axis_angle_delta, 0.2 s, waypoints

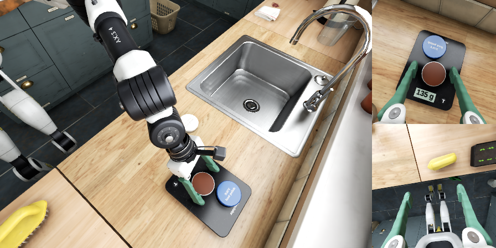R 510 -50 1164, 0 0 -100, 0 -100 0, 124. L 877 289 955, 51 10 -85, 18 -98 0, 90. Camera 896 118 1500, -29 45 -84, 78 62 6

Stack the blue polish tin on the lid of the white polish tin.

right position: 0.0 0.0 0.0
left position: 3.5 1.0 0.2; rotation: 0.17 -0.99 0.00 4.9; gripper: 9.4
